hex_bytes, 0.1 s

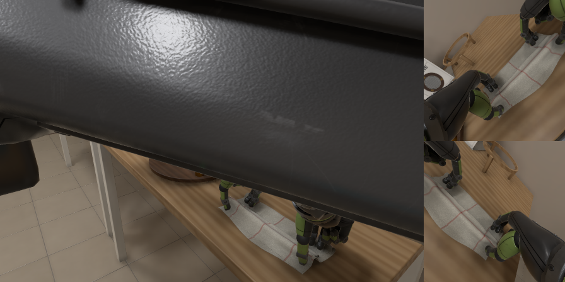R 178 379 401, -3 100 -3, 65 4 75, 40, tips 15 20 124, 24 75 125, 6 75 125, -10 41 64, -21 39 58. L 60 379 551, -4 100 -2, -93 -4 -36, 42, tips 15 -19 124, 23 -77 125, 6 -75 125, -10 -41 63, -22 -39 57. Base. Camera 395, 0 38 93, 100 1 0

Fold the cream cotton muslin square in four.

7F581E7F78527EE8026BB8007758008008927FF7FF8797FF8007FE80D7F67FD80D7F87EB7F77BB8008048157FE83D80A8027DC80F8007C28087FF80080F7FC7FF81B800800800
